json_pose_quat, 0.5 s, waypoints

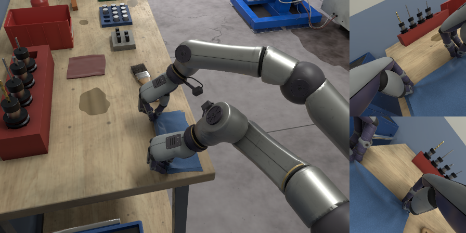R 676 -444 924, 10 -7 -99, 89 46 6, 0, tips 17 45 137, 23 57 139, 6 54 137, -12 52 134. L 604 -273 925, 13 -16 -98, -96 -26 -8, 0, tips 17 -43 138, 23 -57 139, 6 -55 138, -12 -53 134. Camera 475 243 1607, 14 -71 -69, -98 -20 1
{"right": {"position": [0.676, -0.444, 0.924], "rotation": [0.063, 0.521, 0.851, -0.003], "gripper": 0.000, "thumb": [0.017, 0.045, 0.137], "index": [0.023, 0.057, 0.139], "middle": [0.006, 0.054, 0.137], "ring": [-0.012, 0.052, 0.134]}, "left": {"position": [0.604, -0.273, 0.925], "rotation": [0.024, 0.787, -0.608, 0.099], "gripper": 0.000, "thumb": [0.017, -0.043, 0.138], "index": [0.023, -0.057, 0.139], "middle": [0.006, -0.055, 0.138], "ring": [-0.012, -0.053, 0.134]}}

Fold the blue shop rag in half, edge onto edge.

{"right": {"position": [0.676, -0.444, 0.926], "gripper": 0.021, "thumb": [0.017, 0.026, 0.137], "index": [0.025, 0.076, 0.139], "middle": [0.005, 0.080, 0.140], "ring": [-0.014, 0.074, 0.134]}, "left": {"position": [0.604, -0.273, 0.928], "gripper": 0.023, "thumb": [0.017, -0.026, 0.137], "index": [0.025, -0.076, 0.139], "middle": [0.005, -0.073, 0.138], "ring": [-0.014, -0.078, 0.134]}}
